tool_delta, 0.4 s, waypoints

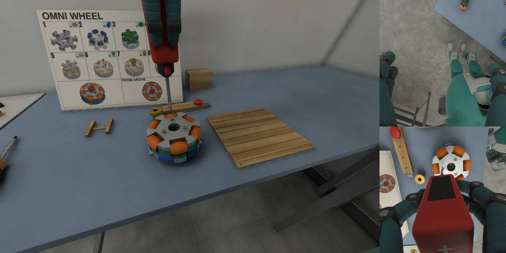R -39 15 236, -1 100 1, 21 1 -98, 35, tips 0 -26 145, 12 25 147, -12 27 146. L -349 -204 -78, 0 100 0, 70 0 71, 126, tips 0 75 145, 12 -74 147, -12 -74 147. Base. Head -46 41. Camera 247, 0 65 76, 100 0 0

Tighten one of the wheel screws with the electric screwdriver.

R501502509500500500485t500534485i500472489m500472490 L500500500 B500500500 E500500
